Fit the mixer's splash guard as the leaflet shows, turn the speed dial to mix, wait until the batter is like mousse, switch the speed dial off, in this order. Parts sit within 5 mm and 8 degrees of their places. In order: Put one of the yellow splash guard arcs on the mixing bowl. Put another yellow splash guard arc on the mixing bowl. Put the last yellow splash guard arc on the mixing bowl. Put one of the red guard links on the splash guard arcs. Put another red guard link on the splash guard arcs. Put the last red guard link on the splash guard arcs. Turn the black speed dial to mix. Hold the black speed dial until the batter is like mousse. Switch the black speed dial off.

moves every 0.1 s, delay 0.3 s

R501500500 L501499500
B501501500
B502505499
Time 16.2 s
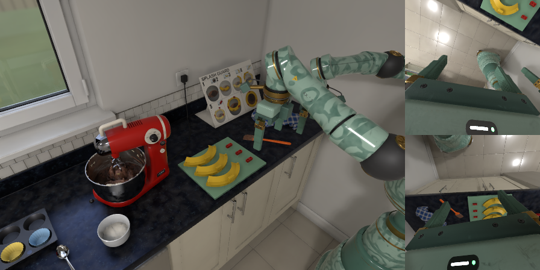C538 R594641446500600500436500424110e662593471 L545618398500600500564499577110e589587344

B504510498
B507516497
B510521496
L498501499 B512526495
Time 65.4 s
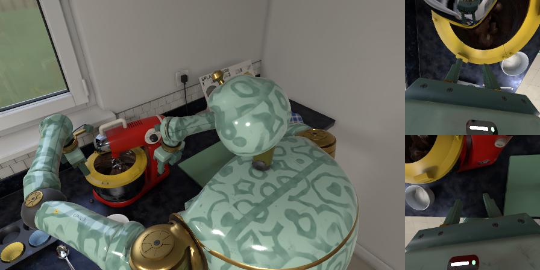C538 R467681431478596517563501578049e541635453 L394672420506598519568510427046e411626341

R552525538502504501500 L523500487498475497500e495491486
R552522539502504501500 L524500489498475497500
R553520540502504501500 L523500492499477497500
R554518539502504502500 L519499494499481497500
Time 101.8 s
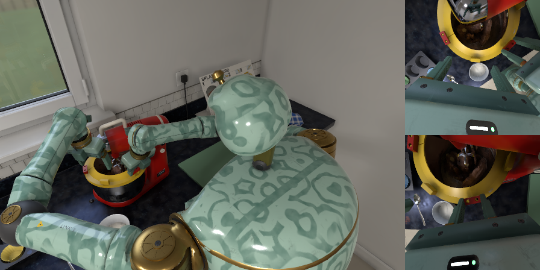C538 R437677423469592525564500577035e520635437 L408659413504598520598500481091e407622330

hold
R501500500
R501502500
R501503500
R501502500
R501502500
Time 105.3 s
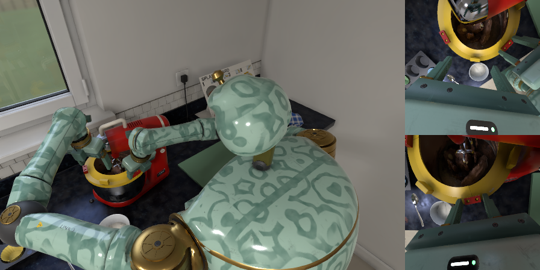C538 R437680422469592525564500577046e520637437 L408659413504598520598499481091e407622330

R514480501511495503500
R519479506517493504500
R522479510523492505500
R524482512526491505500
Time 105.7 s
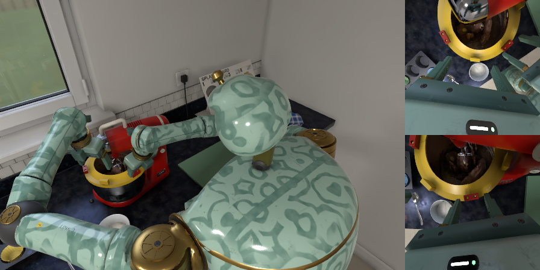C538 R440675422467590529562497579052e521635438 L408659413504598520598499481091e407622330

R522484513527491504500
R517487516527493500500
R512491518528495497500
R508493519528496496500
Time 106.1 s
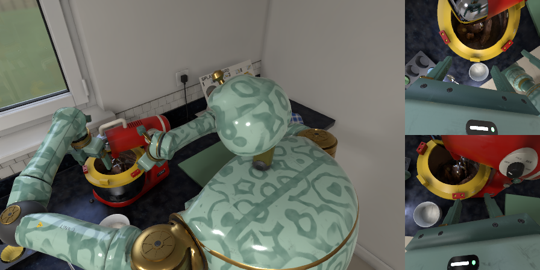C538 R449667426455573552553475581052e526630445 L408659413505598520598499481091e407622330

R506494520528497495500
R505494520528498495500
R505494520527498495500
R504495517524498495500
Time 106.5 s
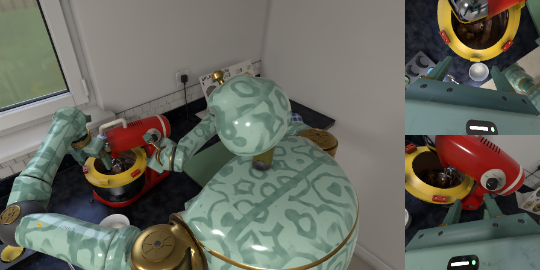C538 R453663434452550573545443569052e528626446 L408659413504598520598499481091e407622330

R504496514520499496500
R503497510516499497500
R502498506511499498500
R501498503506499499500
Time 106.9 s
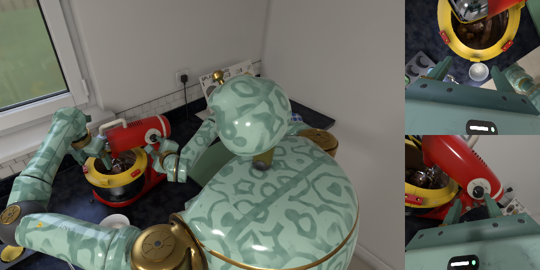C538 R455661442453524585538419544052e527625446 L408659413504598520598500481091e407622330

R501499501502500500500
hold
hold
R497500506502500501500
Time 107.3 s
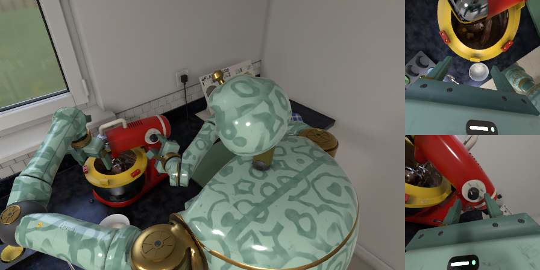C538 R456660444452513587536412533052e527625446 L408659413504598520598499481091e407622330

R493500512503500502500
R492500515504500502500
R493500514504500502500
R495500511
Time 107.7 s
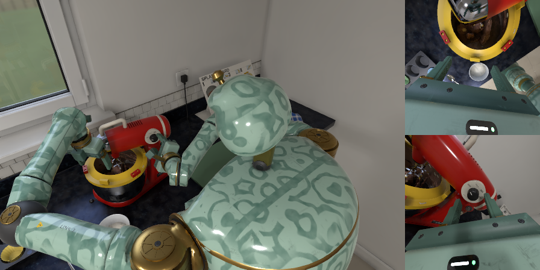C538 R455660446452510587537412531052e527625445 L408659413504598520598500481091e407622330

R497499507
R499499503
R500500501
hold
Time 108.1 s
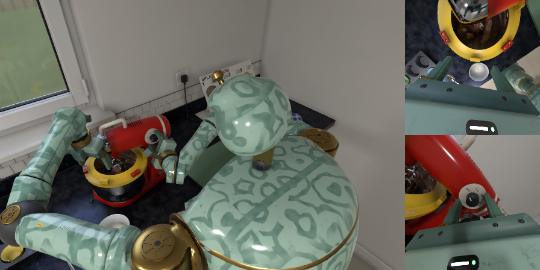C538 R452660451452506588539412527052e526623445 L408659413504598520598500481091e407622330

hold
R501499500500500500472
hold
R500500499
hold
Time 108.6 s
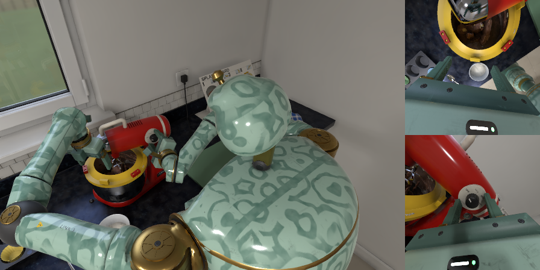C538 R451660452452506588539412527052e526623445 L408659413504598520598499481091e407622330

hold
R501499499501500501492
hold
hold
R501499500500500500500
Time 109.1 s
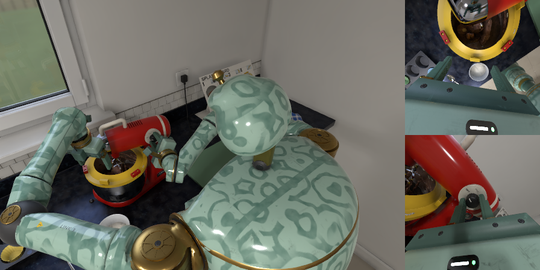C538 R451660452452506587539412527030e526623445 L408659413504598520598500481091e407622330

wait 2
R501499499495501510500
R500499499488501522500
R500499498482502533500
R500499498478503540500
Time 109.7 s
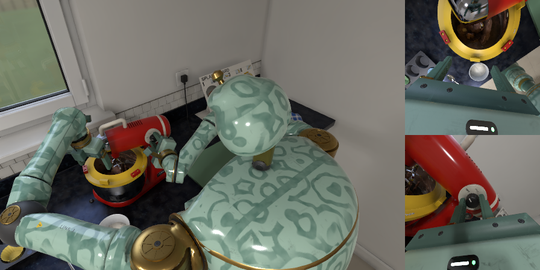C538 R451660452452506587539412527030e526623445 L408659413504598520598499481091e407622330

R500500498476503545500e510529501
R500500498475503547500
R500500498474504547500
R500500498474504546500e509529496
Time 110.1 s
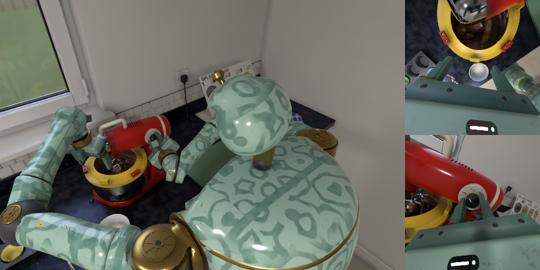C538 R452660452451506587566438541030e530631447 L408659413504598520598500481091e407622330

R500500498477503541500
R500500498481502534500
R500500498486502525500
R500500498490502517500
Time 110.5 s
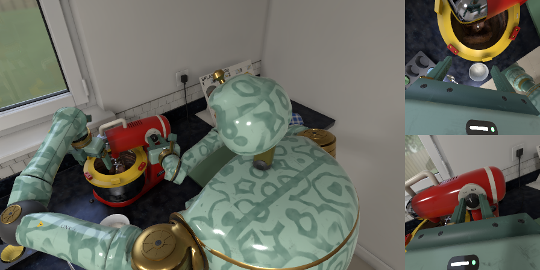C538 R452661452451505587586519547030e534643446 L408659413504598520598500481091e407622330

R500500498494501509500
hold
hold
hold
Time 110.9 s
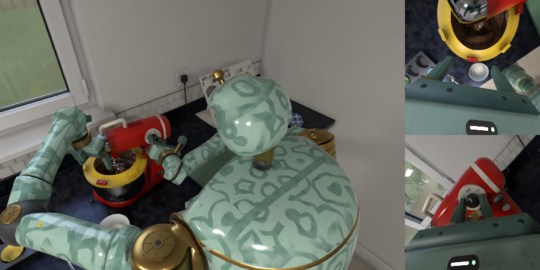C538 R452661452452505587572559537030e537650445 L408659413504598520598500481091e407622330

hold
hold
hold
hold
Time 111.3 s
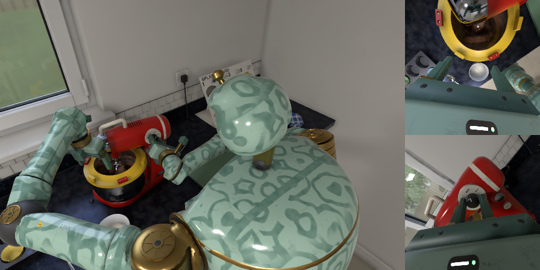C538 R452661452451505587570562535030e537650445 L408659413504598520598500481091e407622330

hold
hold
hold
hold
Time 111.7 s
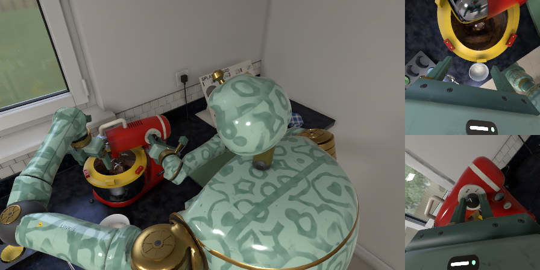C538 R452661452451505587570562535030e537650445 L408659413504598520598500481091e407622330

hold
hold
hold
hold
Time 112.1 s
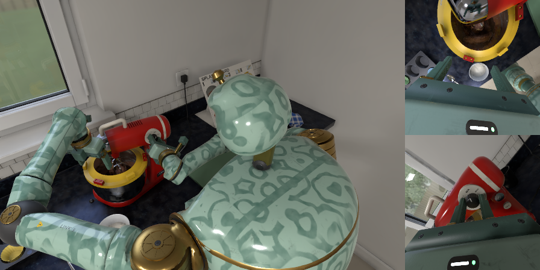C538 R452661452451505587570562535030e537650445 L408659413504598520598499481091e407622330

hold
hold
hold
hold
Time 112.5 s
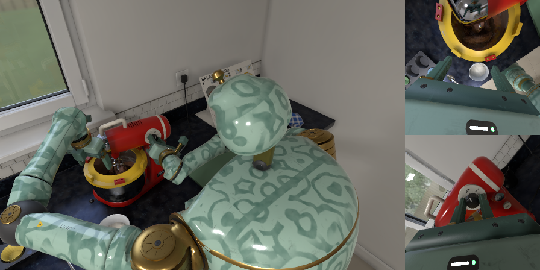C538 R452661452451505587570562535030e537650445 L408659413504598520598499481091e407622330

hold
hold
hold
hold
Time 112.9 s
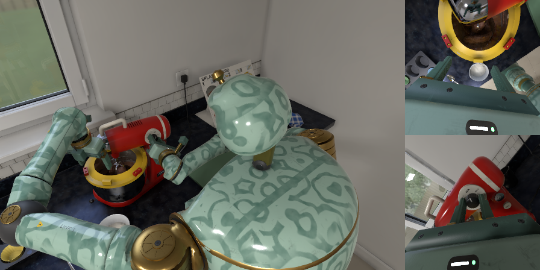C538 R452661452451505587570562535030e537650445 L408659413504598520598499481091e407622330

hold
hold
hold
hold
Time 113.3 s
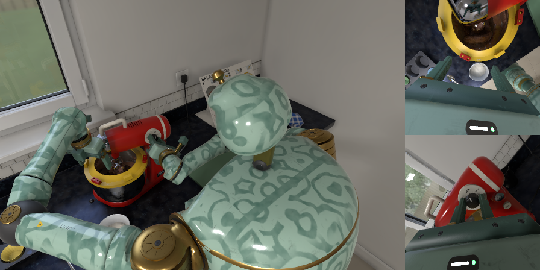C538 R452661452451505587570562535030e537650445 L408659413504598520598500481091e407622330

hold
hold
hold
hold
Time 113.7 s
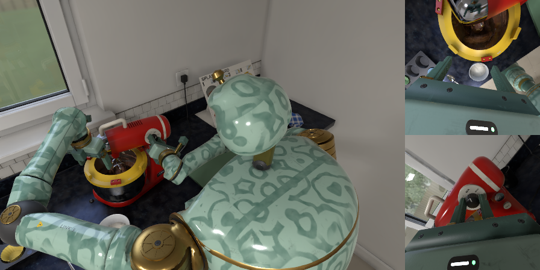C538 R452661452451505587570562535030e537650445 L408659413504598520598500481091e407622330

hold
hold
hold
hold
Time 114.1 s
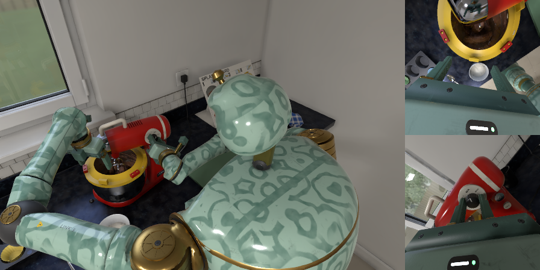C538 R452661452451505587570562535030e537650445 L408659413504598520598499481091e407622330

hold
hold
hold
hold
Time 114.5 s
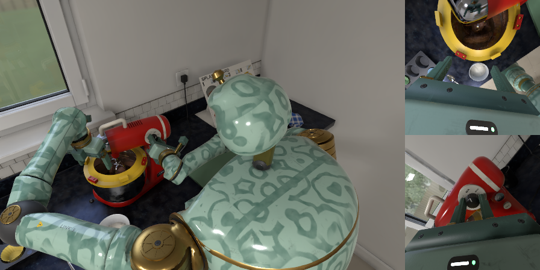C538 R452661452451505587570562535030e537650445 L408659413504598520598499481091e407622330

hold
hold
hold
hold
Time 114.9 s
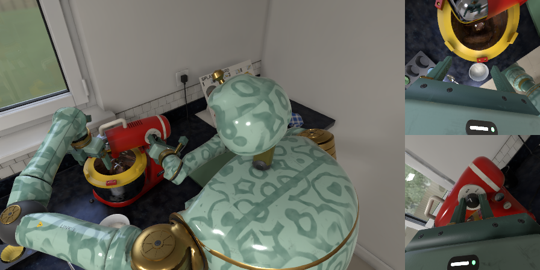C538 R452661452451505587570562535030e537650445 L408659413504598520598499481091e407622330

hold
hold
hold
hold
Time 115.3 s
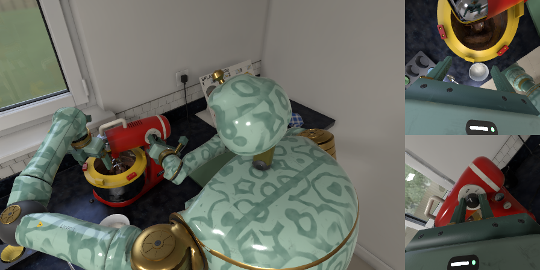C538 R452661452451505587570562535030e537650445 L408659413504598520598499481091e407622330

hold
hold
hold
hold
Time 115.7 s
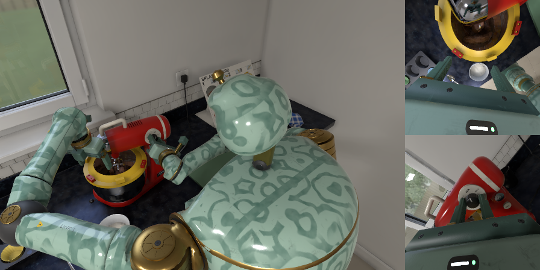C538 R452661452451505587570562535030e537650445 L408659413504598520598499481091e407622330

hold
hold
hold
hold
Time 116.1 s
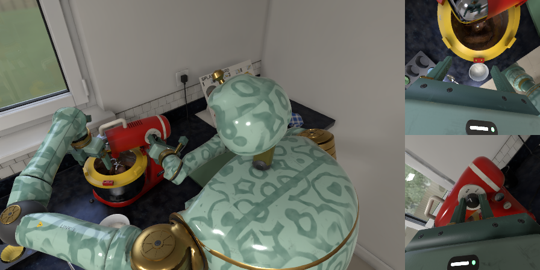C538 R452661452451505587570562535030e537650445 L408659413504598520598500481091e407622330

hold
hold
hold
hold
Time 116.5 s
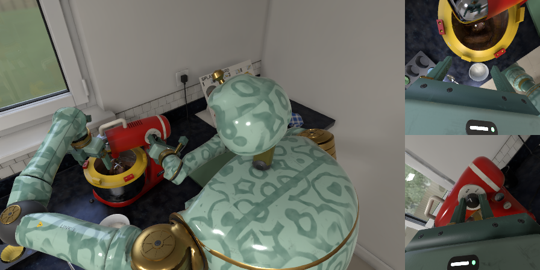C538 R452661452451505587570562535030e537650445 L408659413504598520598499481091e407622330

hold
hold
hold
hold
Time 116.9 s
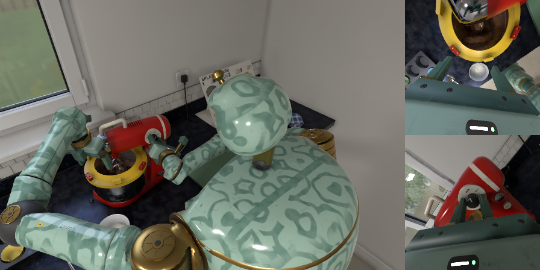C538 R452661452451505587570562535030e537650445 L408659413504598520598500481091e407622330

hold
hold
hold
hold
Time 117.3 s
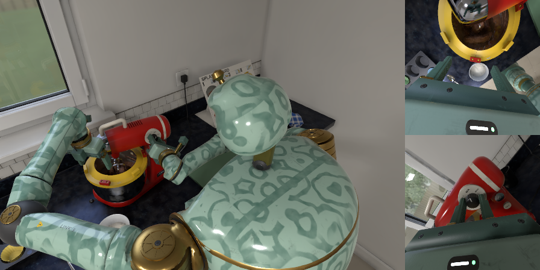C538 R452661452451505587570562535030e537650445 L408659413504598520598500481091e407622330

hold
hold
hold
hold
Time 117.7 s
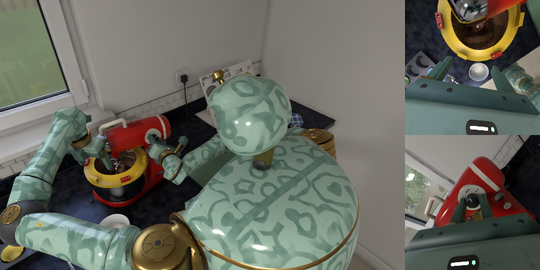C538 R452661452451505587570562535030e537650445 L408659413504598520598500481091e407622330

hold
hold
hold
hold
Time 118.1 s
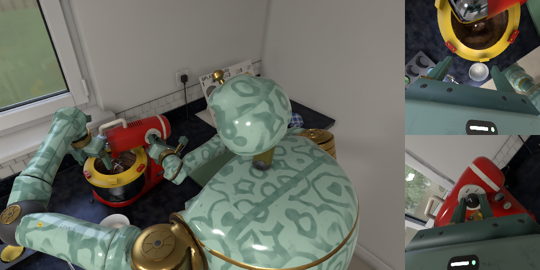C538 R452661452451505587570562535030e537650445 L408659413504598520598500481091e407622330

hold
hold
hold
hold
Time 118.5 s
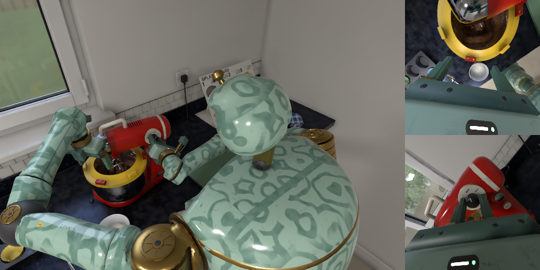C538 R452661452451505587570562535030e537650445 L408659413504598520598499481091e407622330

hold
hold
hold
hold
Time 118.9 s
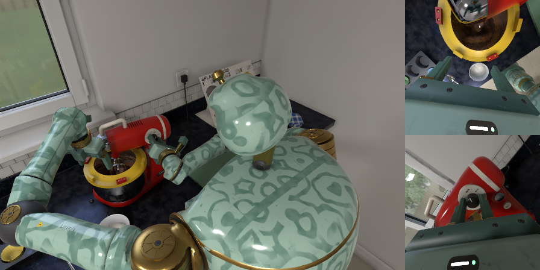C538 R452661452451505587570562535030e537650445 L408659413504598520598500481091e407622330

hold
hold
hold
hold
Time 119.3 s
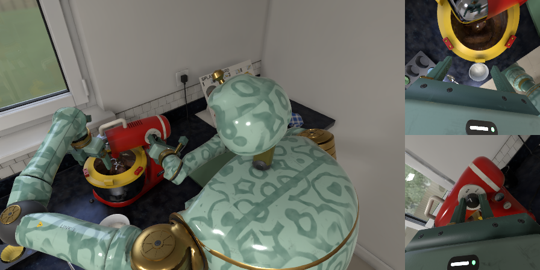C538 R452661452451505587570562535030e537650445 L408659413504598520598499481091e407622330

hold
hold
hold
hold
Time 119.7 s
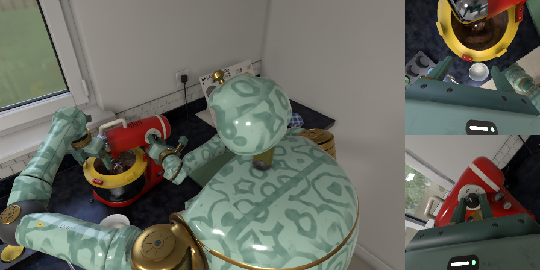C538 R452661452451505587570562535030e537650445 L408659413504598520598500481091e407622330

hold
hold
hold
hold
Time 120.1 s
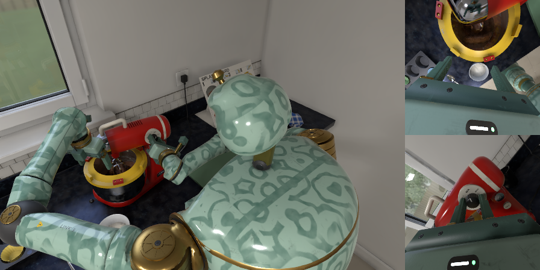C538 R452661452451505587570562535030e537650445 L408659413504598520598499481091e407622330

hold
hold
hold
hold
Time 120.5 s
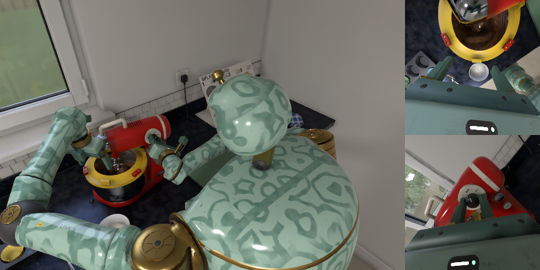C538 R452661452451505587570562535030e537650445 L408659413504598520598500481091e407622330

hold
hold
hold
hold
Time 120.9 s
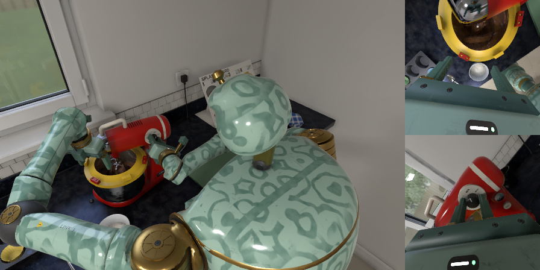C538 R452661452451505587570562535030e537650445 L408659413504598520598499481091e407622330

hold
hold
hold
hold
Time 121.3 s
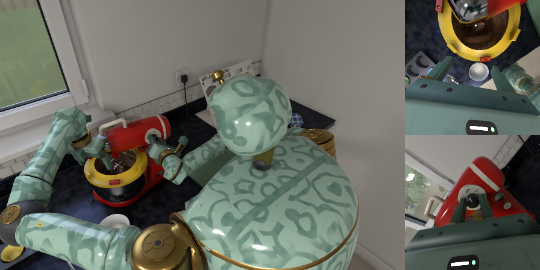C538 R452661452451505587570562535030e537650445 L408659413504598520598499481091e407622330

hold
hold
hold
hold
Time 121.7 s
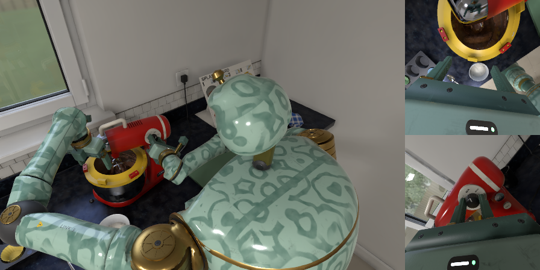C538 R452661452451505587570562535030e537650445 L408659413504598520598500481091e407622330

hold
hold
hold
hold
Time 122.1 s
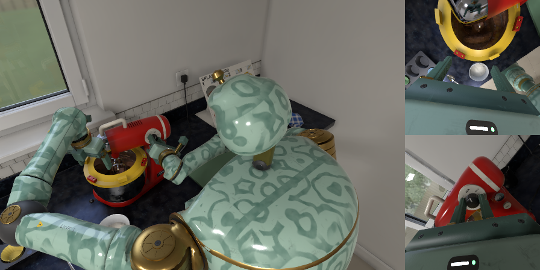C538 R452661452451505587570562535030e537650445 L408659413504598520598500481091e407622330

hold
hold
hold
hold
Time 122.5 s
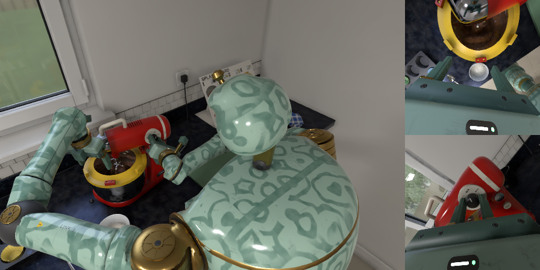C538 R452661452451505587570562535030e537650445 L408659413504598520598500481091e407622330

hold
hold
hold
hold
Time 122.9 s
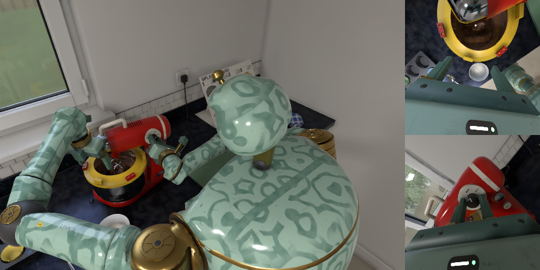C538 R452661452451505587570562535030e537650445 L408659413504598520598500481091e407622330

hold
hold
hold
hold
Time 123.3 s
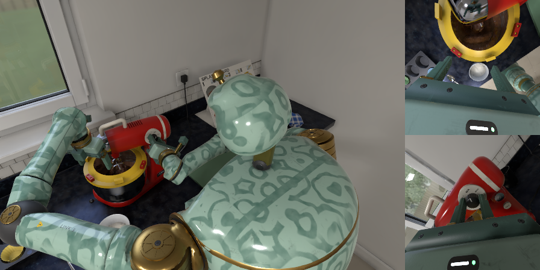C538 R452661452451505587570562535030e537650445 L408659413504598520598500481091e407622330

hold
hold
hold
hold
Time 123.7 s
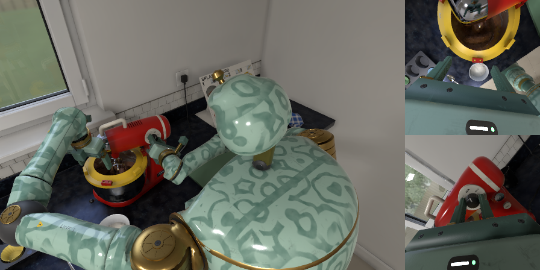C538 R452661452451505587570562535030e537650445 L408659413504598520598499481091e407622330

hold
hold
hold
hold
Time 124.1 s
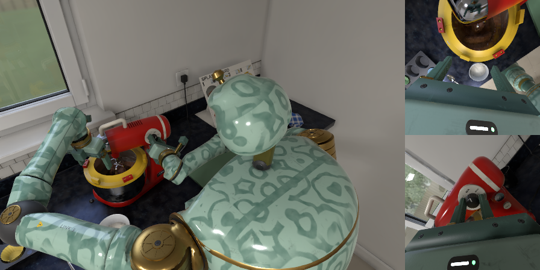C538 R452661452451505587570562535030e537650445 L408659413504598520598500481091e407622330

hold
hold
hold
hold
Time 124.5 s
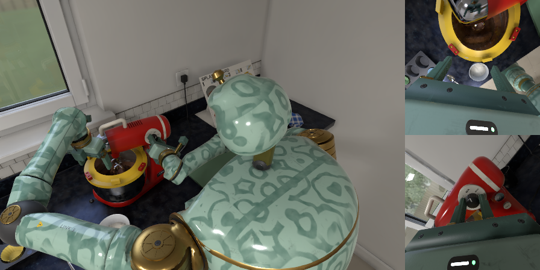C538 R452661452451505587570562535030e537650445 L408659413504598520598500481091e407622330

hold
hold
hold
hold
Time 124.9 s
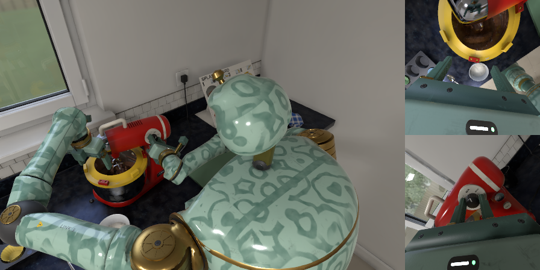C538 R452661452451505587570562535030e537650445 L408659413504598520598500481091e407622330

hold
hold
hold
hold
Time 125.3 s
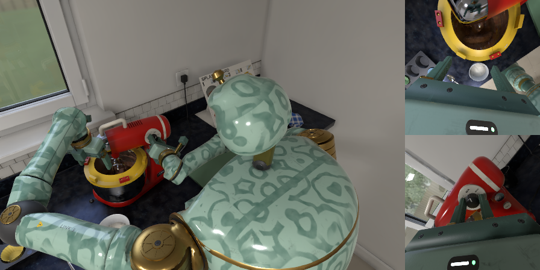C538 R452661452451505587570562535030e537650445 L408659413504598520598500481091e407622330

hold
hold
hold
hold
